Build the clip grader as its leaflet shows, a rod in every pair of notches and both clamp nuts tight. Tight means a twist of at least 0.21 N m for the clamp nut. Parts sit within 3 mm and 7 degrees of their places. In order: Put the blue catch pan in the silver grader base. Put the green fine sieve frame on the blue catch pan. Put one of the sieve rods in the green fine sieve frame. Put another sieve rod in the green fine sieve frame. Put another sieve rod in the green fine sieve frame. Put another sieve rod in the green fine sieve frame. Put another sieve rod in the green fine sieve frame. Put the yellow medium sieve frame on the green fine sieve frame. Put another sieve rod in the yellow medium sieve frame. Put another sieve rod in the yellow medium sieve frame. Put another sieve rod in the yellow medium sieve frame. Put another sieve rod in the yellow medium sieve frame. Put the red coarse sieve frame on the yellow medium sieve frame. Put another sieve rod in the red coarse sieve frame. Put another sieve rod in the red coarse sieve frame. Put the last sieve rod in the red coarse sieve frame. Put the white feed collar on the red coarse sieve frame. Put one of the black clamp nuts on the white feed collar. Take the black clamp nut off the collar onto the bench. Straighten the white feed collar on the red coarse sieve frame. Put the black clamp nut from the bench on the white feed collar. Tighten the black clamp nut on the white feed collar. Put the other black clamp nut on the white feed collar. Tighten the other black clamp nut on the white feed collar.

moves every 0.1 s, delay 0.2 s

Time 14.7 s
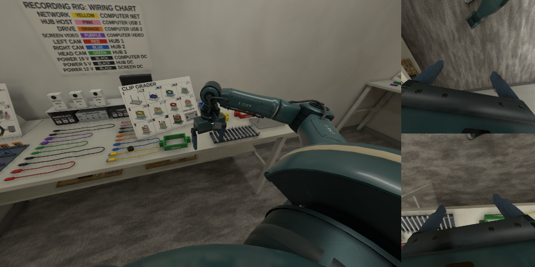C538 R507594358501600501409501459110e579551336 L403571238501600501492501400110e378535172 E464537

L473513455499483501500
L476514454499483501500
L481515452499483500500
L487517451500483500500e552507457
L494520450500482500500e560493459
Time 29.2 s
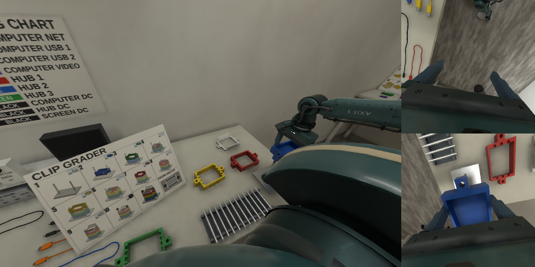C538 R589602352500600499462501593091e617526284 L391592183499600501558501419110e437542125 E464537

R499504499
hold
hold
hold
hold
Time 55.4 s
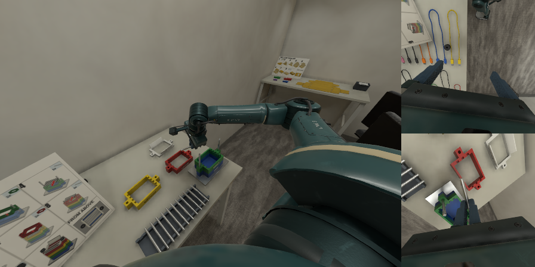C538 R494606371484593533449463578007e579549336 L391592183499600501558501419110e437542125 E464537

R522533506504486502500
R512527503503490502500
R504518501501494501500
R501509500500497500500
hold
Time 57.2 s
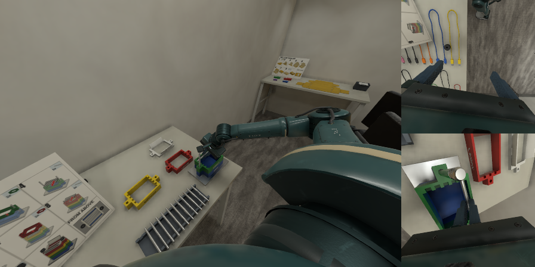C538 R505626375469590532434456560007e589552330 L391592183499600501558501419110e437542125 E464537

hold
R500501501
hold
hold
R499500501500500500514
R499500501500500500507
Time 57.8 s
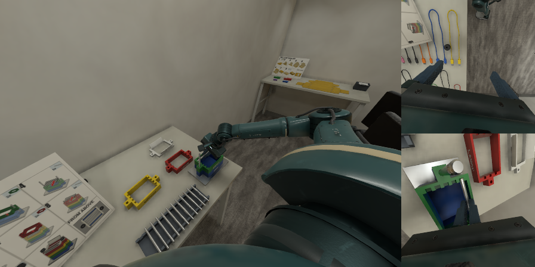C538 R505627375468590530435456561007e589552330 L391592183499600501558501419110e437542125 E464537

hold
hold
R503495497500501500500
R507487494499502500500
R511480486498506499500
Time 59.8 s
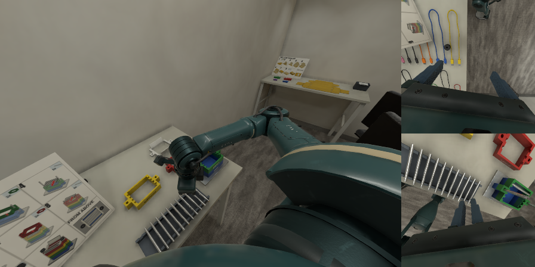C538 R488610316502598518511482598014e551559343 L391592183499600501558501419110e437542125 E464537

R469514467494518501500e455510495
R470517468494518502500e460507493
R470521470495518503500e466514489
R471525472495518503500
R473527476495518503500
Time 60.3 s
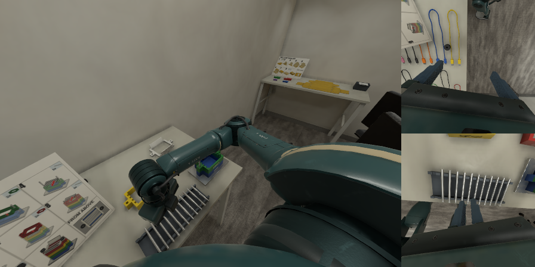C538 R472619298504600506544493589014e527567340 L391592183499600501558501419110e437542125 E464537

R476530479495517503500
R482528485497514503500
R491522492498509503500
R497514497499504502500
hold
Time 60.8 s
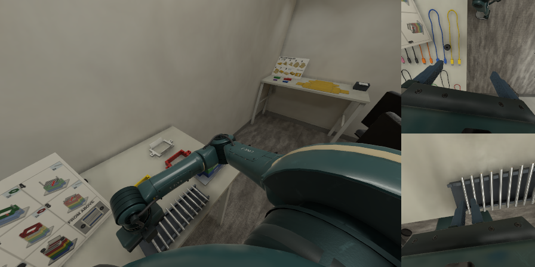C538 R461634288500600499567501574014e520579332 L391592183499600501558501419110e437542125 E464537

R500501500
hold
hold
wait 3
R500506499
R501513499500501500500
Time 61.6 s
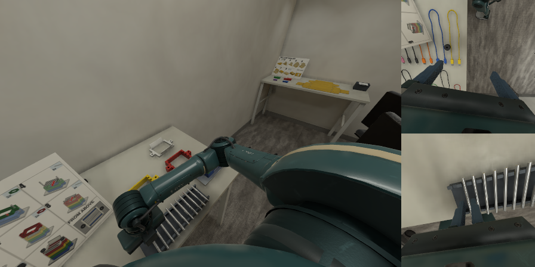C538 R461635288499600499568502574014e520579332 L391592183499600501558501419110e437542125 E464537

R501514499
R500510500
R500506499
hold
hold
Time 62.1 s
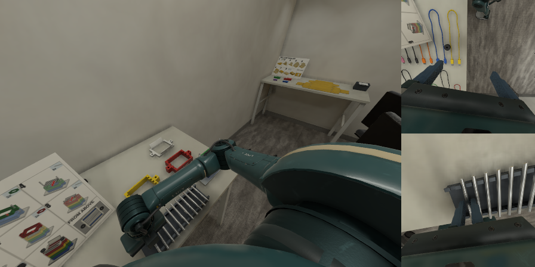C538 R461641287499600499568502573014e521582331 L391592183499600501558501419110e437542125 E464537

hold
R500500500500500500486
hold
hold
hold
R500494500
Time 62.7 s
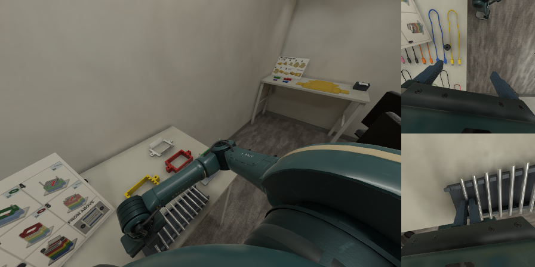C538 R461641287499600499568502573007e521582331 L391592183499600501558501419110e437542125 E464537

R499485500499502500500
R500475505498506501500
R502467515497511502500
R505466524497515503500
R508470531497517503500
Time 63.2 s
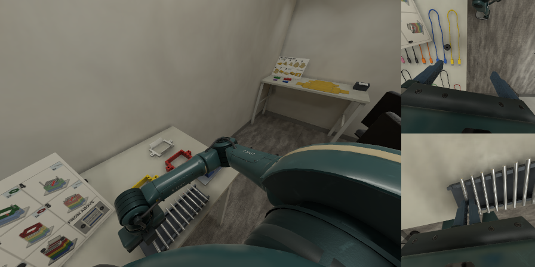C538 R462629291496600496576506564007e523578334 L391592183499600501558501419110e437542125 E464537

R508475536497517503500
R507479538497517504500
R507482539497517504500
R509484541497517504500
R510485540498517504500
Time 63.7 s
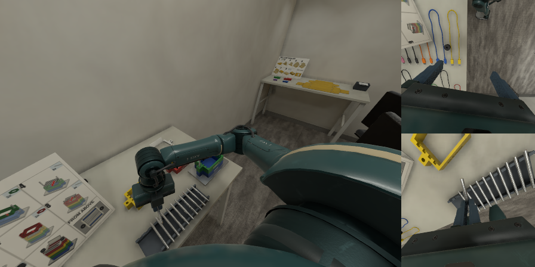C538 R466617309488599493591514539007e540572340 L391592183500600501558501419110e437542125 E464537

R511485541498517505500
R512485542499516505500
R512487543499517505500
R513489543499517505500
R515491543499517505500
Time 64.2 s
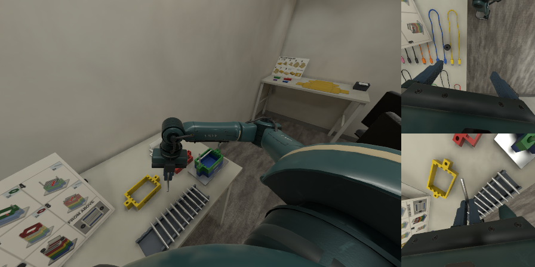C538 R472609331477597495597523507007e556566341 L391592183499600501558501419110e437542125 E464537

R517493543500517505500
R518494542501516505500
R520496540501516505500
R524497539501517505500
R528501537501517505500e527489491
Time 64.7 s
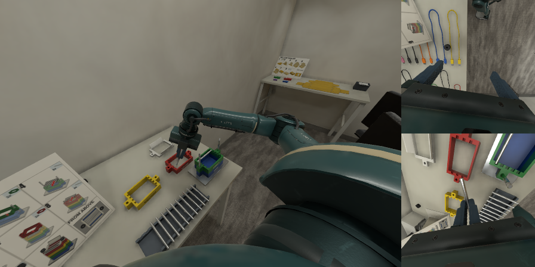C538 R481606354467594503592533477007e570562338 L391592183499600501558501419110e437542125 E464537

R532506534501517504500
R534512527502517504500
R534519518502517505500
R532524509502516505500
R529527500502516504500
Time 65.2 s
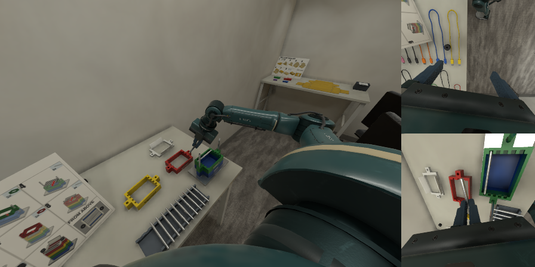C538 R499612370462590519574542448007e586558331 L391592183499600501558501419110e437542125 E464537

R522525495502513503500
R512520495502508502500
R505512498
R501505499500501500500
hold
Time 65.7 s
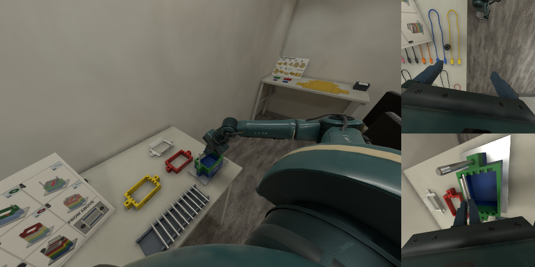C538 R507622369462588528563547438007e594555325 L391592183499600501558501419110e437542125 E464537

hold
hold
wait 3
R501508501
R503516502
R503515501
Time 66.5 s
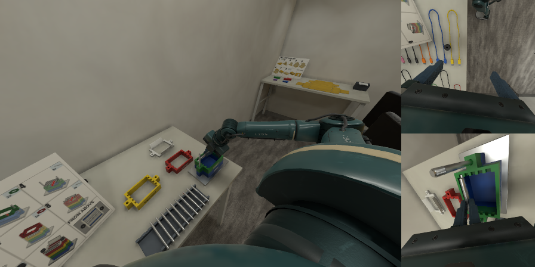C538 R507623369462588528563547438007e594556325 L391592183499600501558501419110e437542125 E464537

R502508500
R501503501501501499500
R502502502
R501502501502500498500
R500504501503500497500
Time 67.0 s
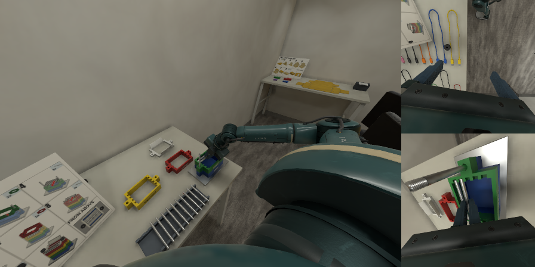C538 R508628369463588529563546438007e593557325 L391592183499600501558501419110e437542125 E464537

R500504501503500498500
R500503500
R500503500
hold
hold
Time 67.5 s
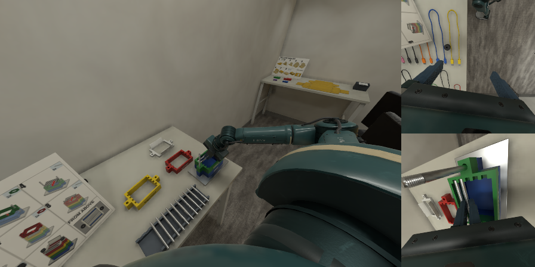C538 R508629370465588532564547440007e593558325 L391592183499600501558501419110e437542125 E464537

R501503500499500499515
R500503500499500499507
hold
hold
R501497499
R504489496500499500500
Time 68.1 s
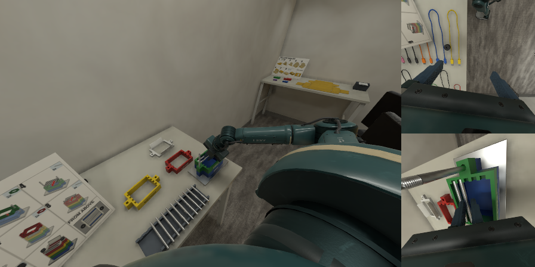C538 R509629369466589531565546439014e593558325 L391592183499600501558501419110e437542125 E464537

R506480489499495499500
R507474479498488498500
R504475471497484496500
R499480465497483495500
R494483462497483496500
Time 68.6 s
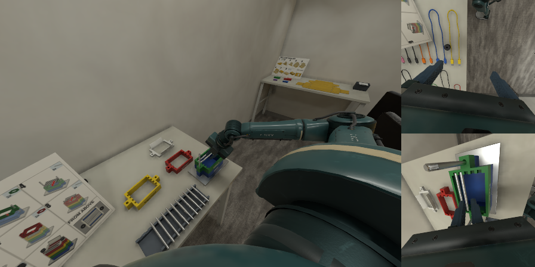C538 R512619361465590524574543449014e598551322 L391592183499600501558501419110e437542125 E464537

R492487462497483496500
R489491462498483495500
R485494462498483495500
R482496463498483495500
R481498464499483495500
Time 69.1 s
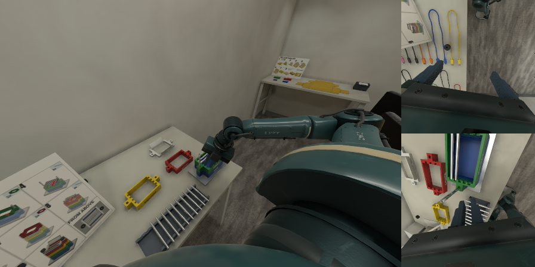C538 R507612340467594509590534474014e596551323 L391592183499600501558501419110e437542125 E464537

R479500465500483495500e474518517
R478501466499483495500
R477502467499483495500
R477505469500483495500
R476507469501483495500
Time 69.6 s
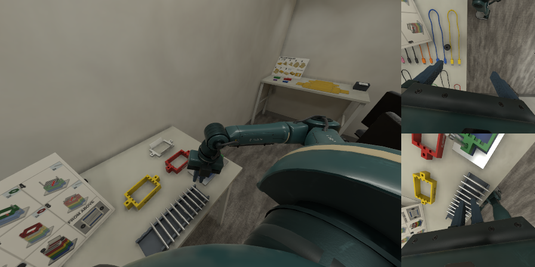C538 R494613320476597498597524507014e582562332 L391592183499600501558501419110e437542125 E464537

R475509469501483495500
R475510470501483495500
R475511471502483495500
R475513473502484495500
R475516474502484496500
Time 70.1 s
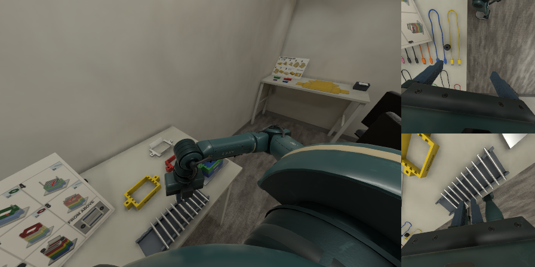C538 R482617306486599495592515536014e556574338 L391592183499600501558501419110e437542125 E464537

R475518475502483496500e455510497
R475520478503483496500
R477523481503483496500
R481524486503485497500
R487522491502488498500
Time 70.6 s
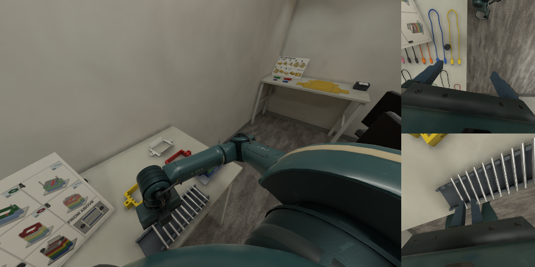C538 R469627294497600497577505564014e532580335 L391592183499600501558501419110e437542125 E464537

R493518496501492499500
R498511499501496500500
R500505500
hold
hold
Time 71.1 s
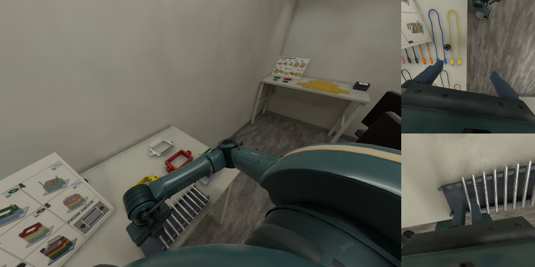C538 R465635292499600499568501573014e526582332 L391592183499600501558501419110e437542125 E464537

hold
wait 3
R499506500
R499511501
R499513500
R500511500499500500500
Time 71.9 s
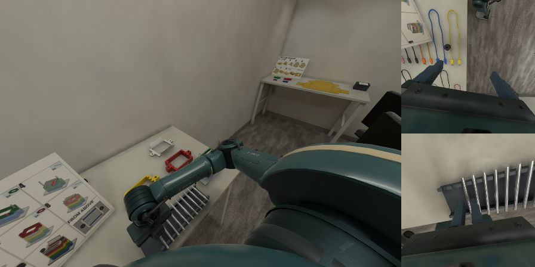C538 R465638292499600499568501573014e527583332 L391592183499600501558501419110e437542125 E464537

R500506500
hold
hold
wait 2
R500500500500500500486
hold
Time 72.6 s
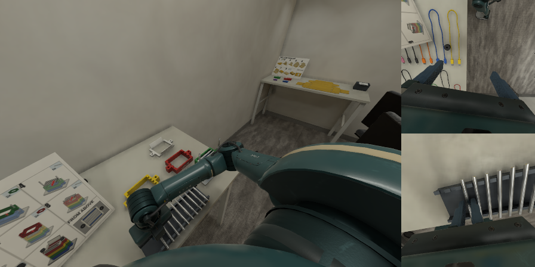C538 R465641292499600498568502573014e527584331 L391592183499600501558501419110e437542125 E464537

hold
hold
R500495500500501500500
R500486500500502500500
R503478504499506501500
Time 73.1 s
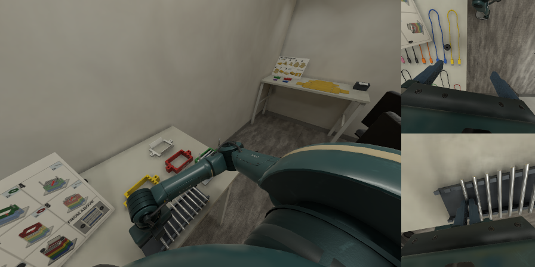C538 R465639292499600498569502573007e527584331 L391592183499600501558501419110e437542125 E464537

R508473511497511502500
R515472516496515503500
R519475519497517503500
R521478522497517503500
R522481524497517503500
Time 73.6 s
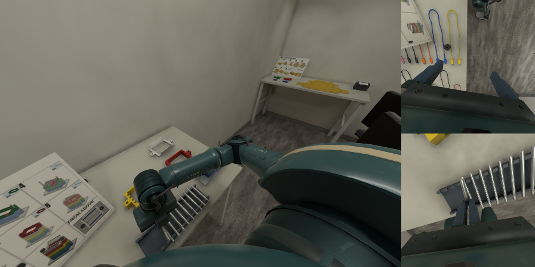C538 R471626298494600495582508556007e538579336 L391592183499600501558501419110e437542125 E464537

R524482525497517504500
R526485525497516504500
R526486527498517505500
R525487528498517505500
R525488528498517504500
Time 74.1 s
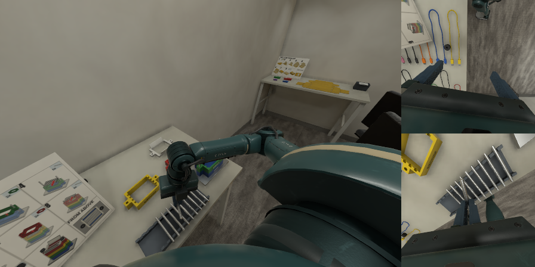C538 R484617311484598493595518526007e562572337 L391592183500600501558501419110e437542125 E464537

R525490528499517504500
R525492528499517505500
R525493530500517505500
R525494532500516505500
R524496533500516505500
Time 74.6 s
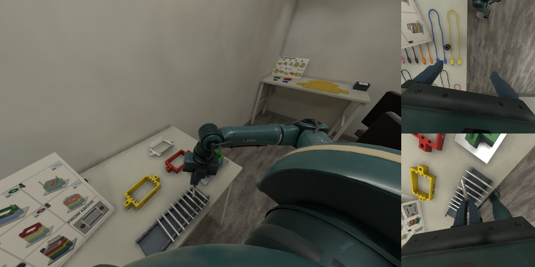C538 R498612326473596498596527495007e585560330 L391592183499600501558501419110e437542125 E464537

R523497533501517505500
R522499533501517505500
R520502534501517505500
R518505536501517505500
R513508536502517504500
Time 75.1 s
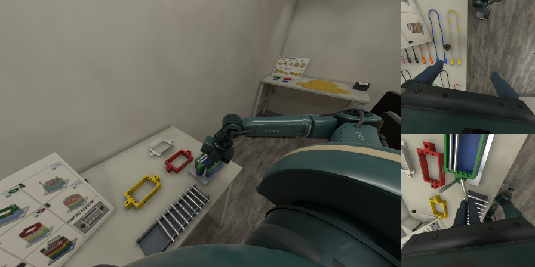C538 R510611346464593510585537463007e599548321 L391592183499600501558501419110e437542125 E464537

R509513537502517504500
R503517535503517505500
R496519531503516504500
R493518522502512503500
R495515512502508502500
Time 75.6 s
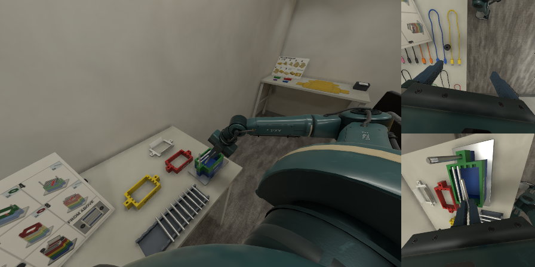C538 R512619364462589525567545441007e599550321 L391592183499600501558501419110e436542125 E464537

R497510505
hold
hold
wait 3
R500500500500501500500
hold
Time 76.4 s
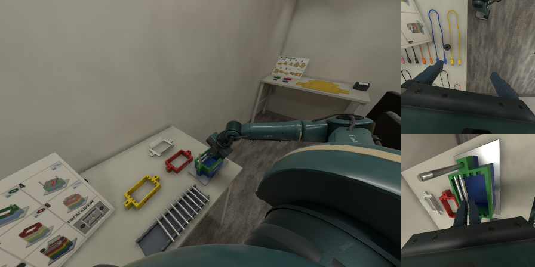C538 R511623366462588528564547438007e597553323 L391592183499600501558501419110e437542125 E464537

hold
hold
R500507502
R501513503499501500500e496502503
R501512502
R500507501
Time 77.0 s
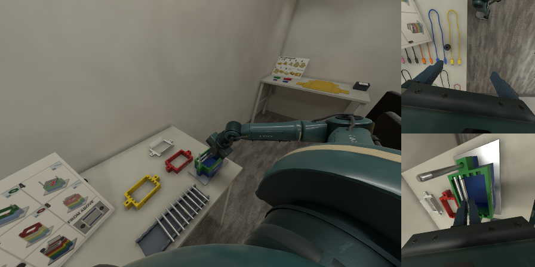C538 R511625367463588528563546438007e596554323 L391592183499600501558501419110e437542125 E464537

R501504501501500500500
R501501502502500499500
R501502501502500498500
R499503500503500497500
R499503501
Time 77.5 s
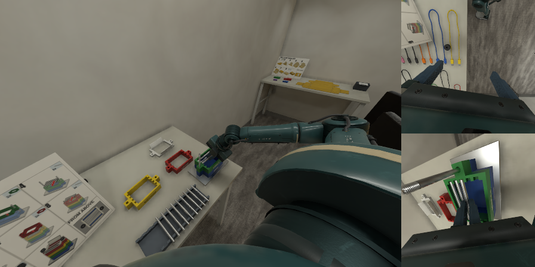C538 R511628367464588529563546438007e595555324 L391592183499600501558501419110e436542125 E464537

hold
hold
R500500501
R500500501500501500514
R500500501500501500507
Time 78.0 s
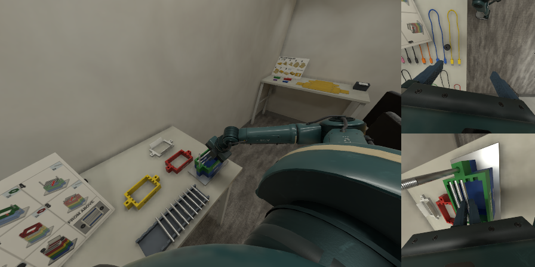C538 R511629367466589531564546439007e595556324 L391592183499600501558501419110e437542125 E464537

hold
hold
R500499499
R503491496500498500500
R506481491500495499500
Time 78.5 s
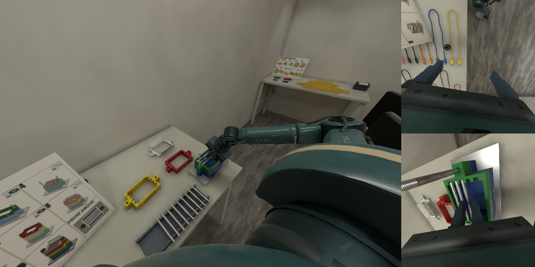C538 R511628367466589531564546439014e595556324 L391592183499600501558501419110e437542125 E464537

R503475476498488497500
R497475461496480495500
R489480453496475494500
R481485449496474493500
R476491450497474492500
